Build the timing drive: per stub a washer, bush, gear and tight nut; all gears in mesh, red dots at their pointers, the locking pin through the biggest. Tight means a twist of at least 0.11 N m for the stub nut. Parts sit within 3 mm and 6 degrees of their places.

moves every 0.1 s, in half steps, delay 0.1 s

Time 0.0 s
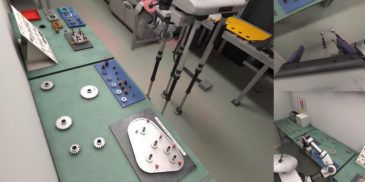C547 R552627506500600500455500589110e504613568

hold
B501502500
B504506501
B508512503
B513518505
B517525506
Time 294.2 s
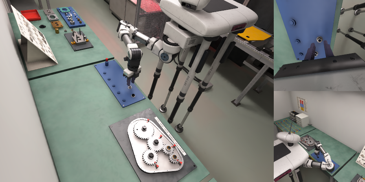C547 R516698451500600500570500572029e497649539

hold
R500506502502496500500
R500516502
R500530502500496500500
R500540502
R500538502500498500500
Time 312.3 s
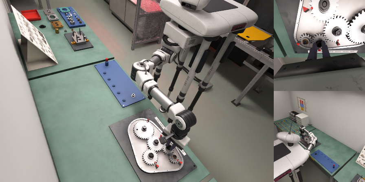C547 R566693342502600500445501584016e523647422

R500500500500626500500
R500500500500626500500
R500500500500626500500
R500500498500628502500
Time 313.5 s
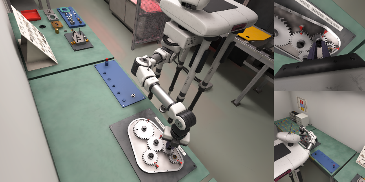C547 R566693343502600501594498465016e524640423

R498498498500626502500
R498498498500626500500
R498498498500626500500
R496498498500628502500
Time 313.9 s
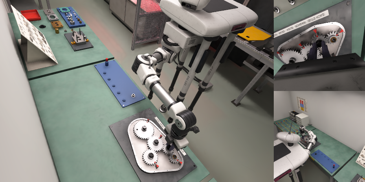C547 R566693343502600500523500403016e525636423

R496498498500628502500
R496498498500626502500
R496498498500618500510
R496498500500578500508e502492502
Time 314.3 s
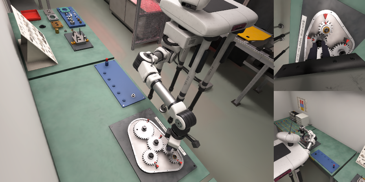C547 R566693343502600500449501414016e526633424

R496498500500534502500
hold
hold
hold
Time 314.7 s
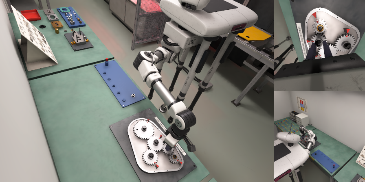C547 R566693342501600500430501429024e526632424

R502500500500492500500
R502500500500450500500
R500500500500406500500
R500500500500380500500
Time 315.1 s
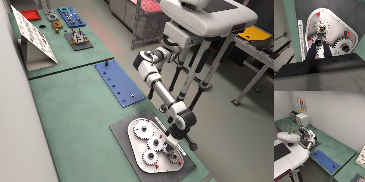C547 R566693343501600500446501416024e526633424

R500500500500374500500
R500500500500374500500
R500502500500374500500
R500500500500374500500
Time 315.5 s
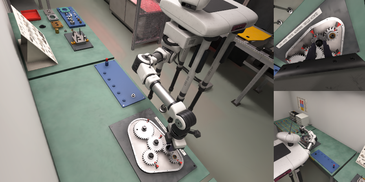C547 R566693342502600500529499404024e525636423

R500500500500374500500
R500500500500374500500
R500502500500374500500
R500500500500374500500
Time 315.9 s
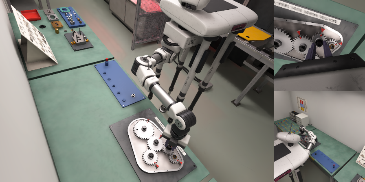C547 R566693342501600500596499471024e524640423

R500500500500374500500
R500500500500374500500
R502502500500374500500
R500502500500374500500
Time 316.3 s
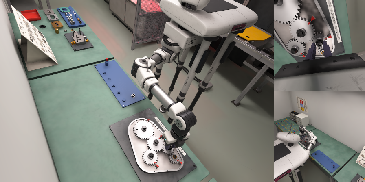C547 R566693342501600500589499545024e524642422

R500500500500374500500
R500498500500374500500
R500500500500374500500
R500500500500372500500
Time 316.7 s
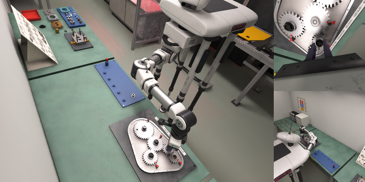C547 R566693342501600500512500599024e523645422

R500502500500372500500
R500500500500374500500
R500500500500374500500
R500500500500374500500
